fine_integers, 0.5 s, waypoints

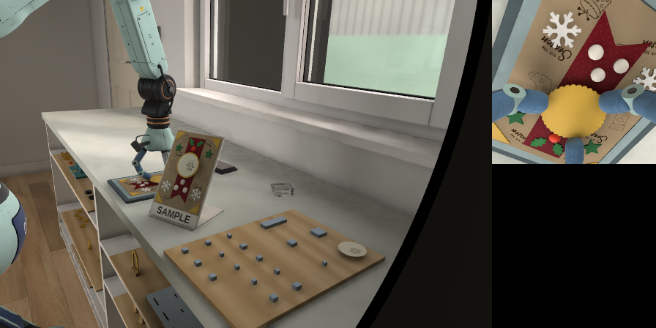R 397 155 17, 0 0 -100, -2 100 0, 49, tips 0 -33 135, 28 16 135, -28 17 135. Base. Camera 60 -740 373, 55 78 -31, 83 -56 4
39733,15518,1725,-327,31414,34,4939,0,-3303,13486,2808,1623,13510,-2801,1672,13544,0,0,0

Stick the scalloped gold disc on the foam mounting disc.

39742,15597,1117,-463,31444,50,3389,0,-3122,13406,2642,1515,13432,-2545,1497,13437,-4,45,0
